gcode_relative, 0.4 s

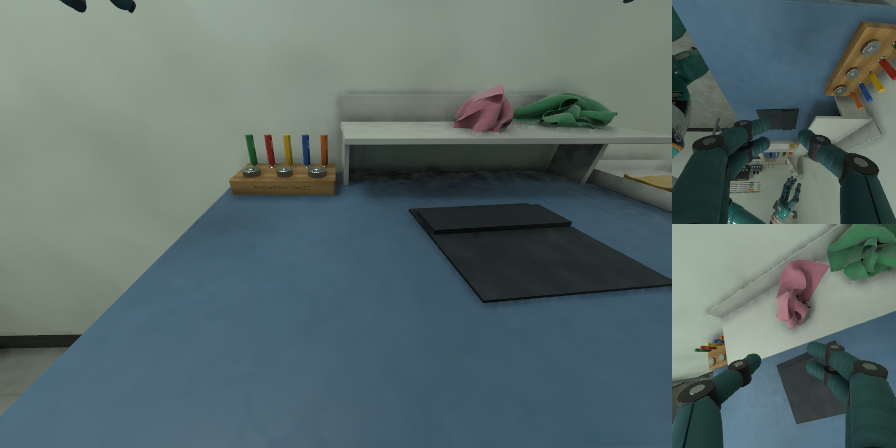R 571 -319 1173, 53 22 -82, -22 -90 -38, 50, tips 0 -34 146, 12 33 147, -12 33 146. L 468 210 1132, 8 -64 -76, 100 5 6, 30, tips 0 24 146, 12 -23 147, -12 -23 147. Base. Head 0 31. Camera 198 1 1056, 85 0 -52, 0 -100 0

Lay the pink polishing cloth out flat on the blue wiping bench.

T1 G91 G1 X0.0 Y0.0 Z0.0 A0.0 B0.0 C0.0 S50.0
T2 G91 G1 X0.0 Y0.0 Z0.0 A0.0 B0.0 C0.0 S30.1
M100 (base) -1.7 24.3 -0.1
